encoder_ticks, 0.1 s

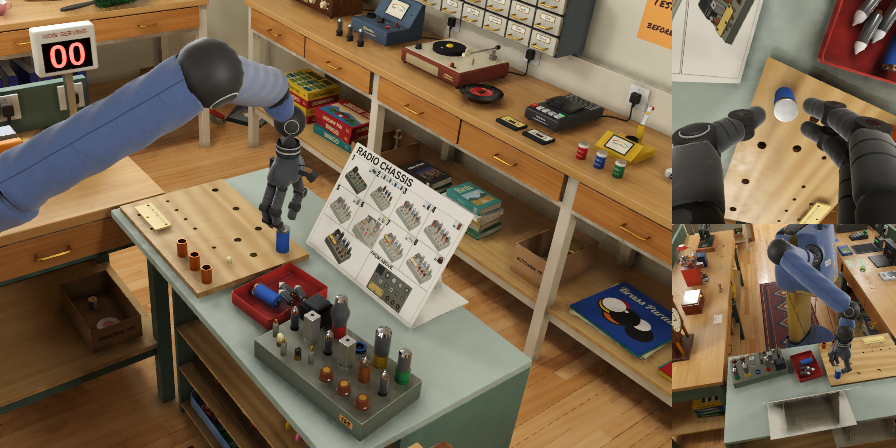R joints -16 125 -11 94 -59 32 -46, 593 -790 114, -3 2 -100, -87 49 3, 42, tips 0 -33 177, 15 31 178, -15 32 178. Torso joints 606. Base. Camera -1025 -982 1127, 85 3 -53, 8 -99 6
1869,3465,1926,3120,1377,2414,1521,42,0,-33,177,15,31,178,-15,32,178,606,0,0,2048

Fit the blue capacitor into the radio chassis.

1856,3453,1928,3123,1388,2398,1527,42,0,-33,177,15,31,178,-15,31,178,606,0,0,2048
